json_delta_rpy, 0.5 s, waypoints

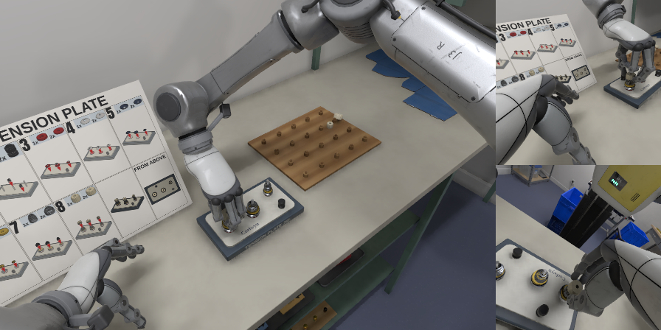R 547 -81 76, 0 0 -100, -98 17 0, 26, tips 15 29 134, 25 70 136, 6 72 135, -11 44 71. L 532 128 78, -6 -46 -89, -91 40 -15, 104, tips 9 10 133, 25 -112 135, 6 -113 135, -11 -113 131. Base. Camera 189 160 601, 56 -47 -68, -67 -74 -4

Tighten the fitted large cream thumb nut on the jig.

{"right": {"position": {"x": -0.1, "y": 0.0, "z": 0.0}, "grip": 0.18, "thumb": {"thumb_x": 0.2, "thumb_y": 1.6, "thumb_z": 0.1}, "index": {"index_x": 0.2, "index_y": -3.7, "index_z": -0.9}, "middle": {"middle_x": 0.0, "middle_y": -8.8, "middle_z": 0.1}, "ring": {"ring_x": 0.0, "ring_y": -0.2, "ring_z": -0.1}}, "left": {"position": {"x": 0.0, "y": 0.1, "z": 0.0}}}
